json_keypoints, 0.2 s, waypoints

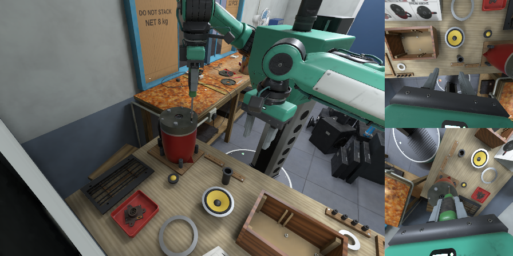R 580 52 371, 0 0 -100, 46 89 0, 29. L 506 284 297, 0 0 -100, 20 -98 0, 50. Base. Camera 837 516 602, -39 -69 -61, -88 46 4
{"right": {"points": [579.1, 51.8, 490.8, 568.2, 30.5, 370.7, 590.8, 74.0, 370.9]}, "left": {"points": [505.8, 283.6, 417.2, 512.8, 249.3, 297.1, 498.9, 318.1, 297.2]}, "base": [0.0, 0.0, 0.000]}

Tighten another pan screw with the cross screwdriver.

{"right": {"points": [579.2, 51.2, 490.9, 579.4, 40.8, 370.9, 580.1, 60.8, 370.8]}, "left": {"points": [505.6, 283.5, 416.9, 512.6, 249.3, 296.9, 498.7, 318.0, 296.9]}, "base": [0.1, -0.1, 0.000]}
